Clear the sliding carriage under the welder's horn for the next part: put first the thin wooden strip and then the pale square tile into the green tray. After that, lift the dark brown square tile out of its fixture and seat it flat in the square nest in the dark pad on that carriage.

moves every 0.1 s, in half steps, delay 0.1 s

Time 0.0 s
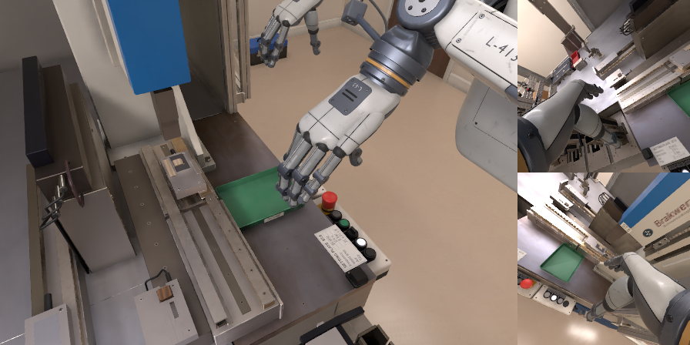C544 R519587430501600500411500454096t515488623i521606624m504606625r487607622l472604602e598548475 L521585336501600500589499545095t515512623i521394624m504394625r487393622l472396602e578545288

hold
Rm500498500
Ri498500500m500481499r500489501l500498501
Ri496500500m500456485r500458494l502476507
Ri495500500m502446462r502437467l506446496
Rm502461457r503451448l507440468
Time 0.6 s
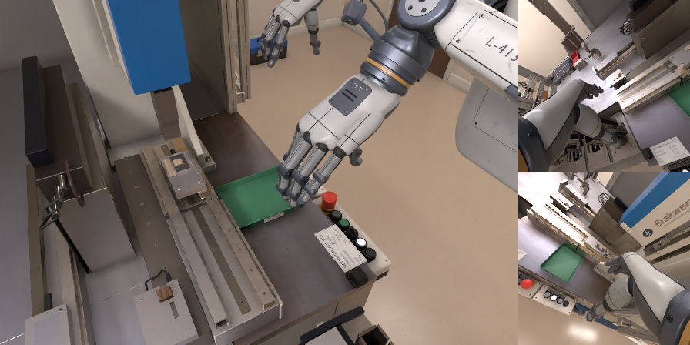C544 R519587430501600500411500454085t515488623i518605624m504570616r487574619l473587608e598548475 L521585336501600500589499545095t515512623i521394624m504394625r487393622l472396602e578545288

Ri498500500m502484471l505464455
Rl501491466
Rm500499494l500501485
Rt500501500i500499500m500500495r500501495l500501494
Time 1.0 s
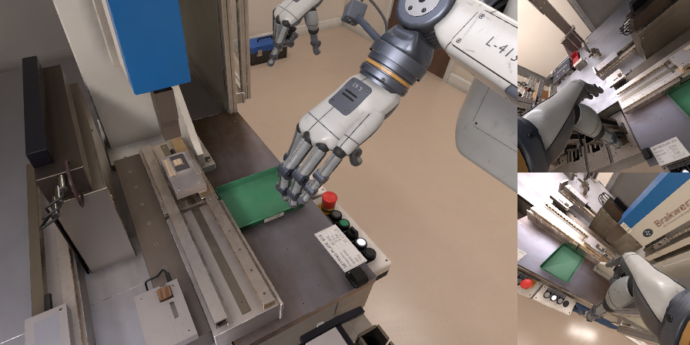C544 R519587430501600500411500454071t515488623i515605624m506543579r490539571l479538565e598548475 L521585336501600500589499545095t515512623i521394624m504394625r487393622l472396602e578545288

R482514486504500502500t500512501i500489501
R455534463511500505500t500515501i500487501
R437548449513500508500t500513498i500485494
R433552444513502508500t500511492i500486486
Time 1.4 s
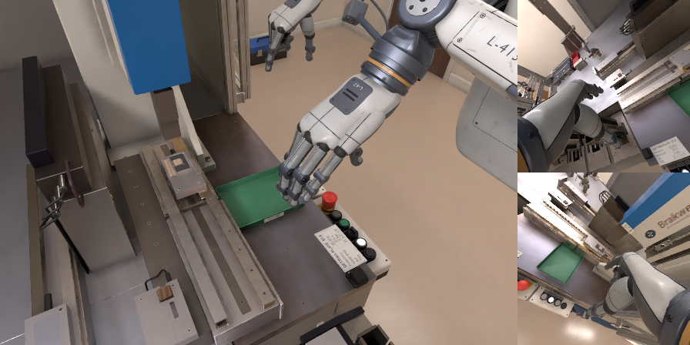C544 R514591427499600504411501454056t515498624i515595625m506543574r490540566l479539560e591547475 L521585336501600500589500545095t515512623i521394624m504394625r487393622l472396602e578545288

R433550446515502508500t501512484i501488484
R433550446515500510500t501510486i501490490
R433552446515500510500t500511490i501490496
R433552444515502510500t501511496i501490499
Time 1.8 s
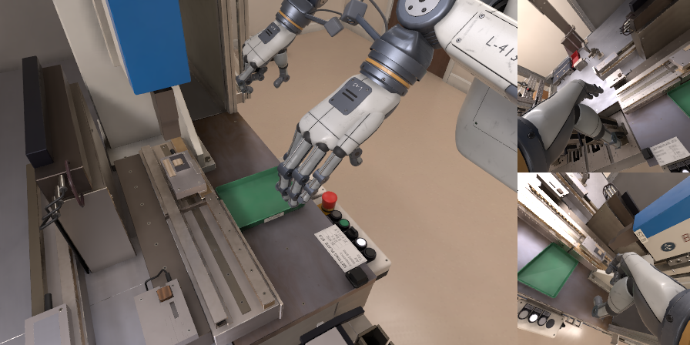C544 R498604414493599515411501454029t516516609i516575608m506543574r490540566l479539559e563554471 L521585336501600500589500545095t515512623i521394624m504394625r487393622l472396602e578545288

R435550445513502510500t501511499i501489500
R435550445513500510500t501509500i501495500
R435552445515500510500i500496500
R433552446515502510500t500504500e433548431
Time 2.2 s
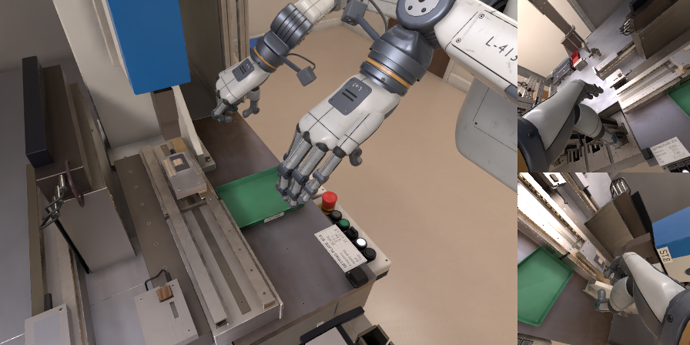C544 R484615402487596525411500454010t517528607i518565608m506543574r490540566l479539559e545567459 L521585336501600500589500545095t515512623i521394624m504394625r487393622l472396602e578545288

R433552446515502508500t500498499i501494498m500500499r500500499l500500499
R433550446515500510500t500499500i500499500m500500501r500501500l501500500
R439550447513500508500t501502498i501496498m500501500r500500499
R444548452513500508500t501509497i501493497m500500497r500500497l500500498
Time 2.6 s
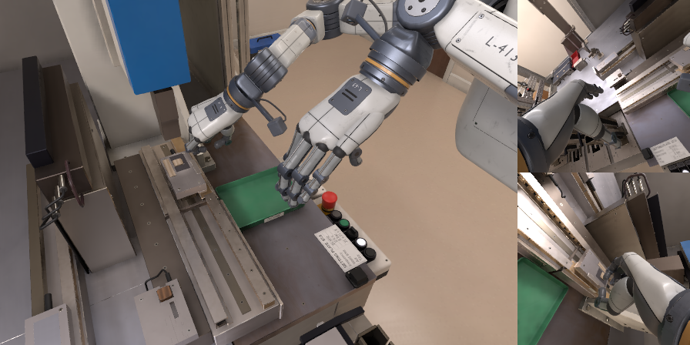C544 R470627391481592536411499455008t517529606i518562608m506543574r490540566l479539559e533576442 L521585336501600500589499545095t515512623i521394624m504394625r487393622l472396602e578545288

R456534465511500507500t500501500i500502500m500500501r500500501l500500501
R473518479m500500502r500500501l500500501
R489506491502500504500i499505502
hold
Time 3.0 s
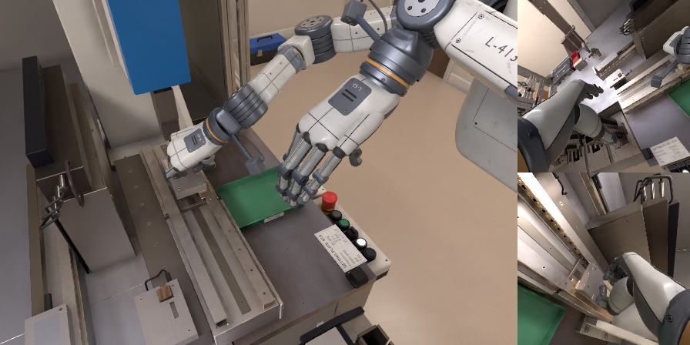C544 R462633384479589541411500455005t518533605i518561607m506543574r490540566l479539559e530579433 L521585336501600500589499545095t515512623i521394624m504394625r487393622l472396602e578545288

hold
R496502502
R481508512498498500500
R466512520498496500500
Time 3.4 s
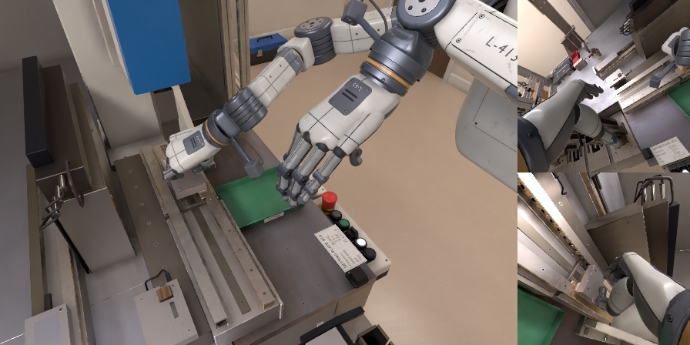C544 R462633384478588542411499455007t518531606i518563608m506544575r490540566l479539560e530580433 L521585336501600500589499545095t515512623i521394624m504394625r487393622l472396602e578545288

R459514525500496500500
R460516521
R470512518500498500500
R481508510
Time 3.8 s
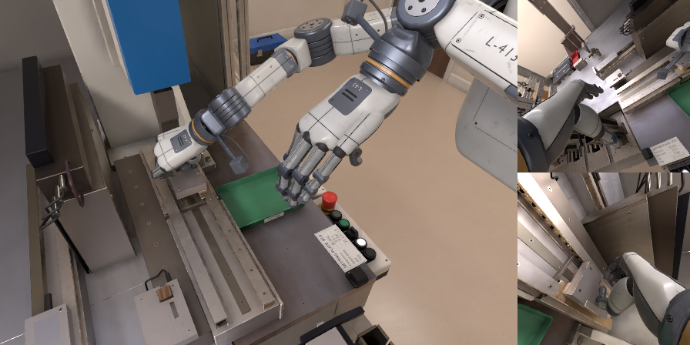C544 R453637390477588541412499453007t518531606i518563608m506544575r490540566l479539560e530580431 L521585336501600500589499545095t515512623i521394624m504394625r487393622l472396602e578545288

R491508505
R496508502
R500508502
R500506500
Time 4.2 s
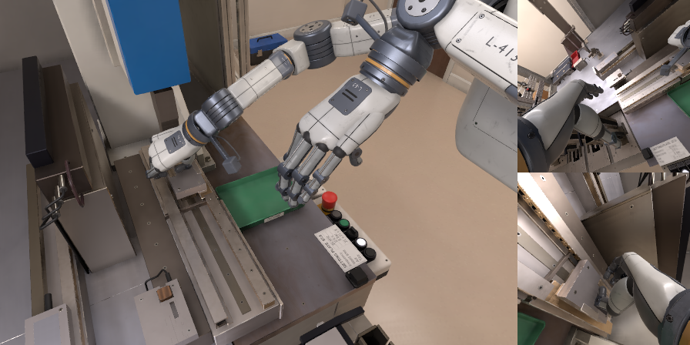C544 R451638391477588541412499452007t518531606i518563608m506544575r490540566l479539560e530581431 L521585336501600500589499545095t515512623i521394624m504394625r487393622l472396602e578545288

R500504500
R500504500
Rt500499501
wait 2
R500500502t501499502
R500498502
R501498506
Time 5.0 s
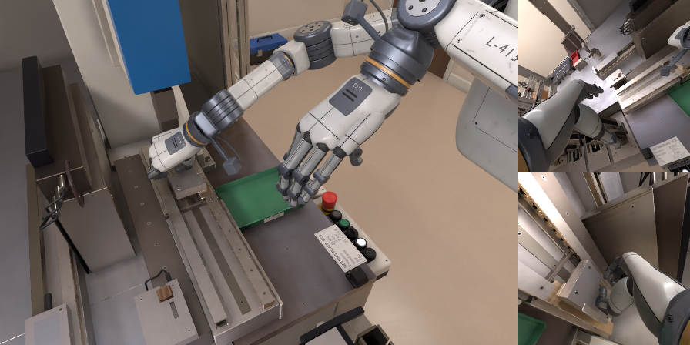C544 R451638390477588540412499452007t517531606i518563608m506544575r490540566l479539560e530581431 L521585336501600500589499545095t515512623i521394624m504394625r487393622l472396602e578545288

R503500508t501499501
R503504506
R502506502
R500506500
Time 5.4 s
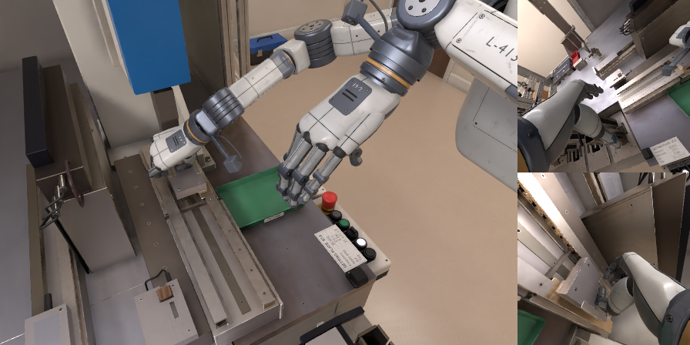C544 R451638391476588541412499452007t518531607i518563608m506544575r490540566l479539560e530581432 L521585336501600500589499545095t515512623i521394624m504394625r487393622l472396602e578545288

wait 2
R500502500
R502500502
Rt501498501
R502502502
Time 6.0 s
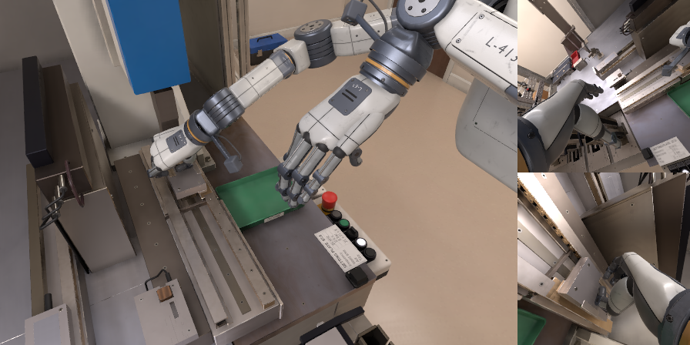C544 R451638391477588541412499452007t518531607i518563608m506544575r490540566l479539560e530581432 L521585336501600500589499545095t515512623i521394624m504394625r487393622l472396602e578545288

R502506500
R500506500
R500506500
hold
Rt501499501
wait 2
R498506500498500502500t500501500i500499500
R498504500t500503499i500497499m500500498r500500499l500500499
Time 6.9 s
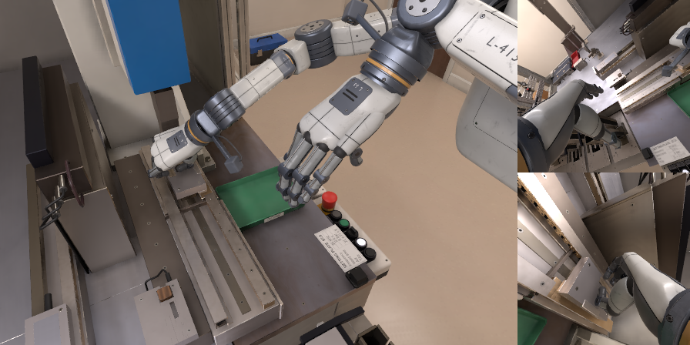C544 R452638391476588540412498452007t517531606i518563608m506544575r490540566l479539560e530581432 L521585336501600500589499545095t515512623i521394624m504394625r487393622l472396602e578545288

Rt501505498i501496498m500500497r500500497l500500497
Rm500500497l501500497
Ri501497499m500500497r500500497
Rm500500497r500500497l501501498
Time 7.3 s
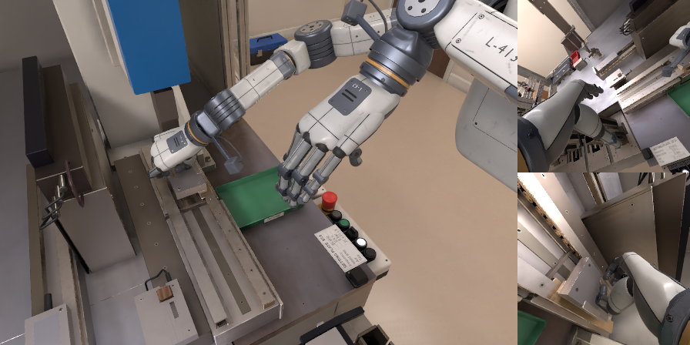C544 R451639391476588540412497452002t518535604i518560606m506544571r490540563l479539557e530581432 L521585336501600500589499545095t515512623i521394624m504394625r487393622l472396602e578545288

Rt500501500m500500497r500500497l500500498
Rt500501500i500496499m500500497r500500497l500500498
Rt500501500m500500497r500500497l500500498
Rt500502500m500500497l500501498
R500502502m500500497r499501498l500501498
Ri501496499m500500497
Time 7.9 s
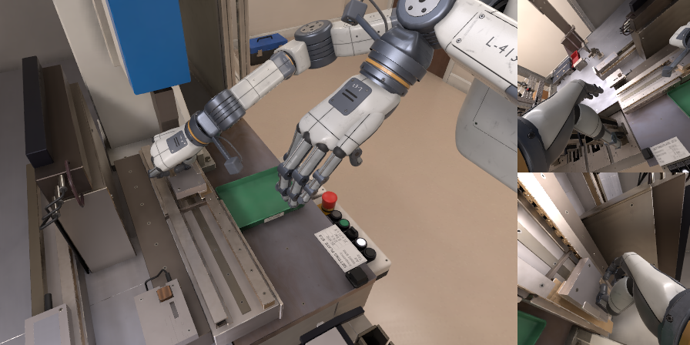C544 R451639391476588540412497452001t518536605i518560607m506544566r491540558l479540553e530581432 L521585336501600500589499545095t515512623i521394624m504394625r487393622l472396602e578545288

Rm500501498r500501499l500501499
Rr500501499l500501499
R498500502
Rr500501499
R498498500t500503499i500495498r500502499
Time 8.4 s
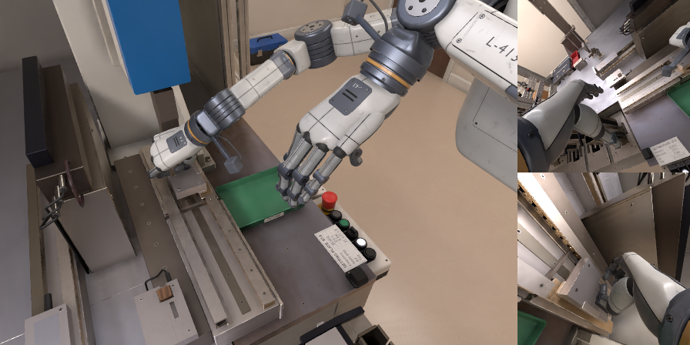C544 R451638391476588540412497452001t518536605i519560607m506545563r490542556l478541551e530581432 L521585336501600500589499545095t515512623i521394624m504394625r487393622l472396602e578545288

R498496500
R500494500t500502499i501496499
R500490500t500501499i501498499m500500501r500500501l500500501
R500490500i500498499m500500503r500499502l500499502
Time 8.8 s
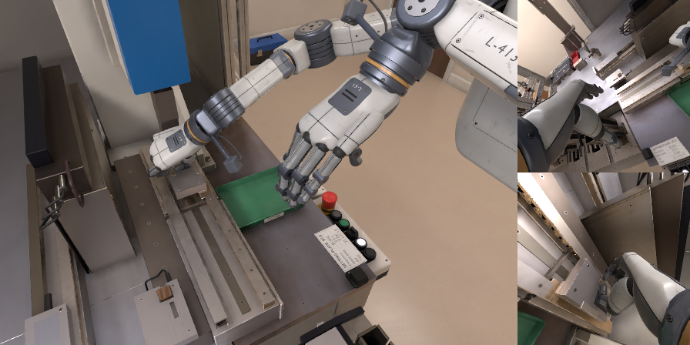C544 R451637391476588540412497452000t518537605i519558607m506545563r490543556l478542551e530581432 L521585336501600500589499545095t515512623i521394624m504394625r487393622l472396602e578545288

R502494500t499499502i499500501m500500508r500498506l500499505
Rm500500508l500498505
R500498500m500499507l500499505
Rr500500502l500499504
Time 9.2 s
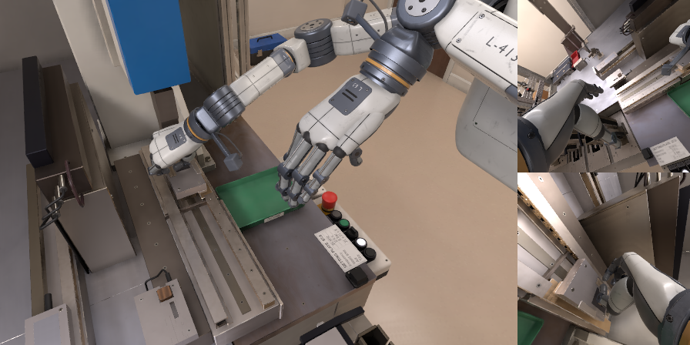C544 R451636391476588540412497452000t517536607i518558608m506544572r490541562l478539557e530580432 L521585336501600500589499545095t515512623i521394624m504394625r487393622l472396602e578545288

Rm500500502r500500502l501500505
Rr500500502l501500505
Rt500495500i499504499r500500502l501500502
R500504500498500502500l500500499
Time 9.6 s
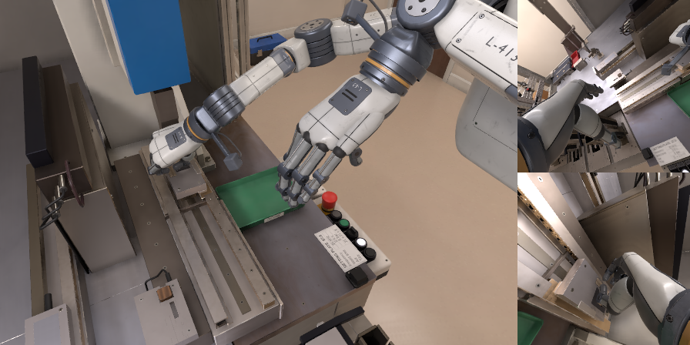C544 R451636391476588540412497452000t517536607i518559608m506544574r490541564l479539562e530580432 L521585336501600500589499545095t515512623i521394624m504394625r487393622l472396602e578545288

R500506502r500499501
R500506502l500500498
R500506502
R500508502
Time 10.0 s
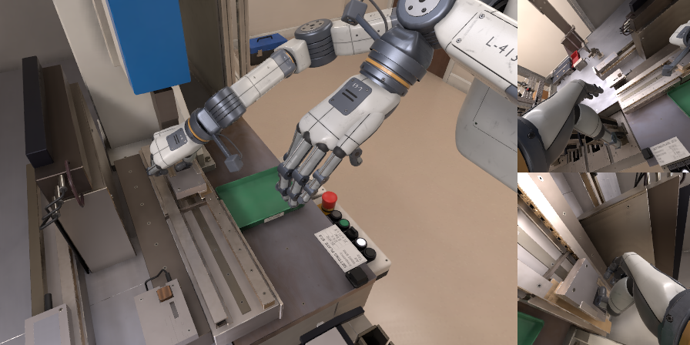C544 R451637391475588540412496452007t517531607i518562607m506544574r490540566l479539560e530581432 L521585336501600500589499545095t515512623i521394624m504394625r487393622l472396602e578545288

R500508502
R500506502
R500506502
hold
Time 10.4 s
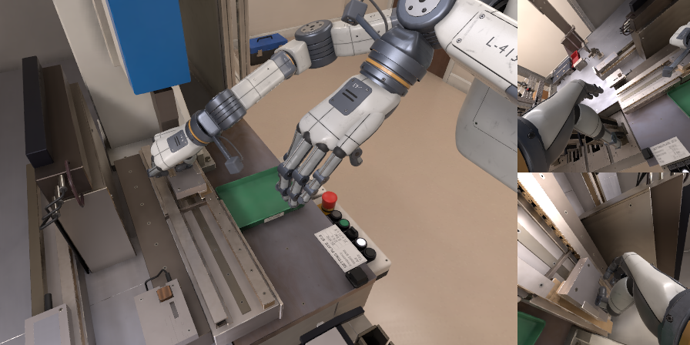C544 R451638391475588540412496452007t517531606i518562607m506544574r490540566l479539560e530581432 L521585336501600500589499545095t515512623i521394624m504394625r487393622l472396602e578545288

Rt501500500
Rt501499500
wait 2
Rt501504501i501496501
hold
Ri500495500
Rt500498499i500499499
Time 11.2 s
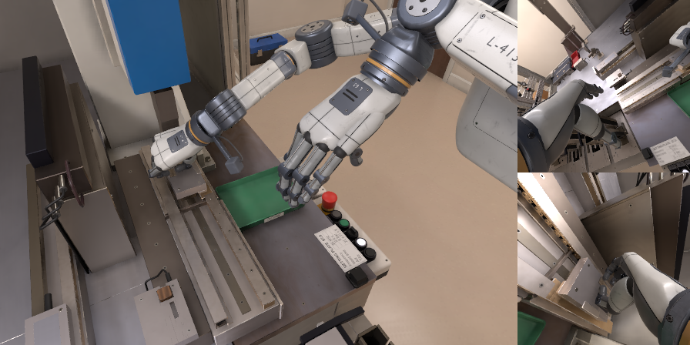C544 R451638391475588540412496452002t517535606i518559608m506544574r490540566l479539560e530581432 L521585336501600500589499545095t515512623i521394624m504394625r487393622l472396602e578545288

R500506502t500500499i500497498m500500499r500500499l500500499
Rt501503498i501495497m500500497r500500497l500500497
R500504500l501500497
Rt500504498i501494497m500500497r500500497
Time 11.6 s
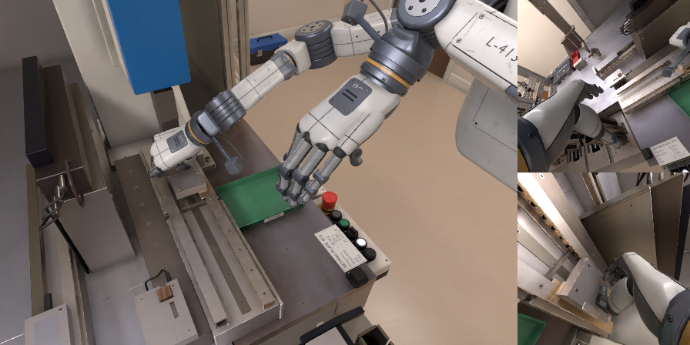C544 R451639391475588540412496453001t518535605i518559607m507544571r490540563l479539557e530581432 L521585336501600500589499545095t515512623i521394624m504394625r487393622l472396602e578545288

Ri501494498m500500497r500500497l501501497
Rm500500497
Rm500500497r500500497l500500498
Rm500500497r500500497l500500498
Rm500500497l500500498
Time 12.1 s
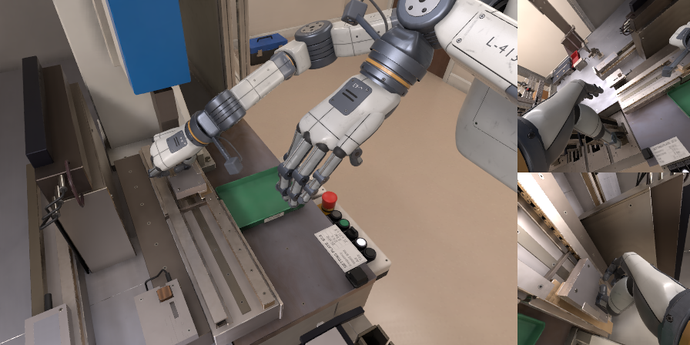C544 R451638391474588540412496453001t518535605i518558608m507544567r491540559l479540554e530581432 L521585336501600500589499545095t515512623i521394624m504394625r487393622l472396602e578545288

R500504502
R500502500m500500497r499501499l500501498
R498502500
hold
R498500500t501505498m500501499r500501499l500501499
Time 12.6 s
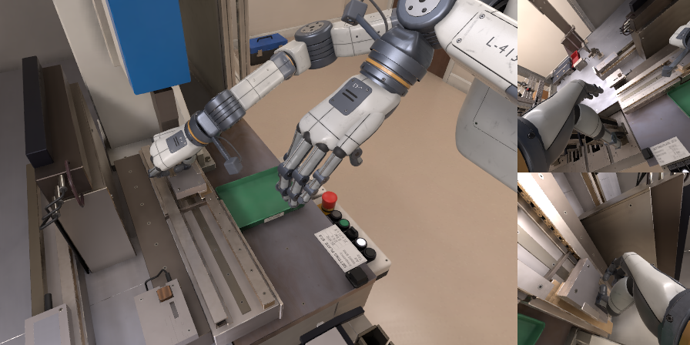C544 R451638391475588540412496453001t518535605i518558608m507544563r490541557l479541552e530581432 L521585336501600500589499545095t515512623i521394624m504394625r487393622l472396602e578545288

hold
hold
R500498500r500502499
Rt500502499i501497498
